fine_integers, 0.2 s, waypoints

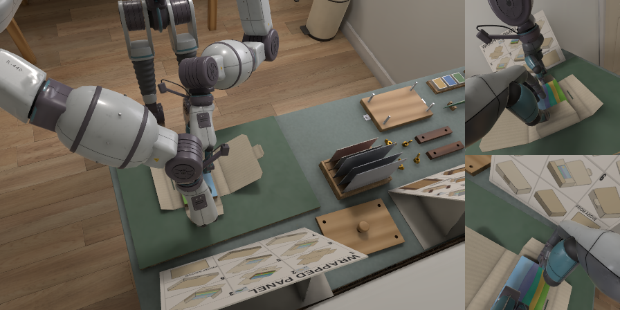R 686 -38 36, -37 4 -93, 93 3 -37, 0, tips 30 55 100, 26 59 154, 9 55 93. L 559 -18 67, 18 -14 -97, -98 -3 -17, 31, tips 21 -32 153, 30 -84 154, 6 -84 155. Base. Camera 1028 -133 940, -46 22 -86, 30 95 8
68631,-3830,3576,-19730,-20178,3412,0,3010,5483,9964,2585,5943,15352,859,5470,9283,55864,-1824,6692,-22105,21652,-3472,3127,2114,-3242,15341,2952,-8375,15415,563,-8443,15485,0,0,0

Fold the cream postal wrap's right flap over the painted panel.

68511,-3795,3512,-19729,-20173,3420,0,3012,5512,9944,2566,5955,15392,858,5469,9271,55866,-1826,6642,-22120,21652,-3465,3207,2117,-3240,15350,2954,-8379,15412,589,-8432,15470,-4,6,2
